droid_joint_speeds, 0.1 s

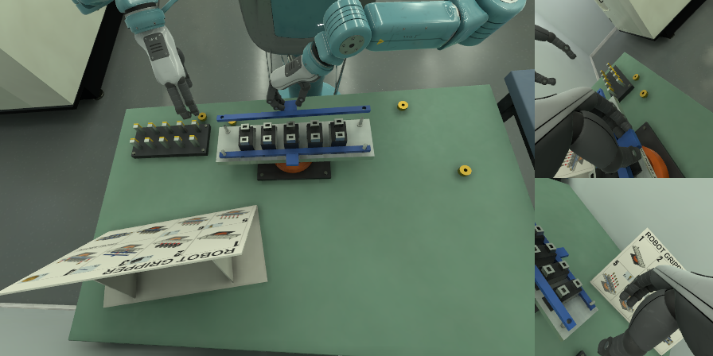R joints 90 65 -58 123 74 -83 40, 490 -259 243, 0 -1 -100, 97 26 0, 63, tips 15 8 125, 21 86 126, 4 86 126. L joints 87 19 -74 101 85 -67 -13, 447 -51 146, 4 0 -100, 0 100 0, 24, tips 14 -27 124, 20 -66 125, 4 -66 125. Torso joints 247. Base. Camera 850 -27 678, -36 -13 -92, -2 99 -13

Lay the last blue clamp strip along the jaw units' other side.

[0.00, 0.00, 0.00, 0.00, 0.00, 0.00, 0.00, 0.34, 0.000, 0.000, 0.000, 0.000, 0.000, 0.000, 0.000, 0.000, 0.000, -0.02, 0.02, 0.00, -0.01, 0.02, 0.00, -0.02, 0.91, 0.000, 0.000, 0.000, 0.000, 0.000, 0.000, 0.000, 0.000, 0.000, 0.000, 0.000, 0.000, 0.00]
